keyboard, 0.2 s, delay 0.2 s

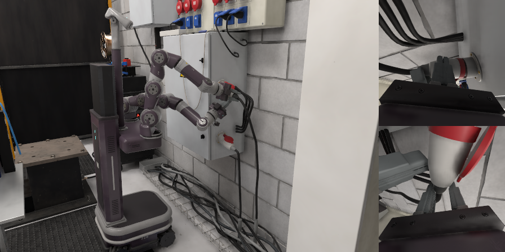R 265 284 1556, 83 37 41, 30 -93 23, 32. L 228 315 1603, 73 -52 45, -67 -39 63, 1. Camera 1271, -1 28 96, 100 2 0

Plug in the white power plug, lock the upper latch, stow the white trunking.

R> r1 s2 k1 q1 j2 x11 L> d2 f4 s3 z4
